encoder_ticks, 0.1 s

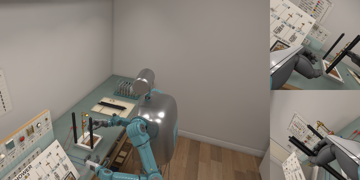R joints 21 1 -47 113 5 -30 96, 442 158 209, 8 100 2, 100 -8 -3, 15, tips 19 33 124, 21 62 126, 4 63 125. L joints -28 14 38 126 101 -53 11, 348 303 111, 36 -89 -26, -93 -38 0, 31, tips 15 -23 125, 21 -70 125, 4 -70 125. Torso joints 254. Base. Camera -190 1142 1125, 28 -85 -46, -94 -34 6
2284,2055,1517,3336,2106,1708,3137,15,19,33,124,21,62,126,4,63,125,1725,2212,2475,3480,3194,1443,2172,31,15,-23,125,21,-70,125,4,-70,125,254,0,0,2048

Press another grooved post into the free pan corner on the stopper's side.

2284,2055,1517,3336,2106,1708,3137,29,17,24,124,21,70,126,4,70,125,1725,2212,2475,3480,3194,1443,2172,31,16,-23,125,21,-70,125,4,-69,125,254,0,0,2048
